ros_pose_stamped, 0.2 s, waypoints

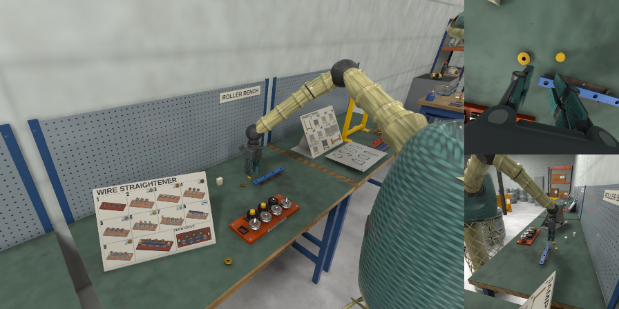R 730 -495 89, -1 0 -100, -35 -94 1, 40. Base. Camera 290 603 808, 41 -79 -46, -88 -47 2
pose: {position: {x: 0.7303, y: -0.4948, z: 0.0886}, orientation: {x: 0.984, y: -0.178, z: -0.005, w: 0.002}}
gripper: {position: 0.0396}
base: {forward: 0.0000, left: 0.0000, turn_left: 0.000}

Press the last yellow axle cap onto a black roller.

pose: {position: {x: 0.7560, y: -0.5295, z: 0.0779}, orientation: {x: 0.984, y: -0.178, z: -0.002, w: 0.004}}
